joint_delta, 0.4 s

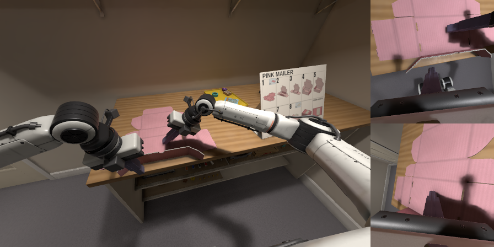R joints 69 36 -72 95 -97 59 -123, 540 -27 837, 23 57 -79, 0 -81 -59, 0. L joints 80 38 -77 120 81 -87 80, 403 74 865, 14 -20 -97, -3 -98 20, 0. Torso joints 280. Base. Head -14 40. Camera 150 -21 1259, 74 -19 -64, -25 -97 0

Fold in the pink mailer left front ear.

R492490489491496501501500 L484545513506521516463500 T499 B500500500
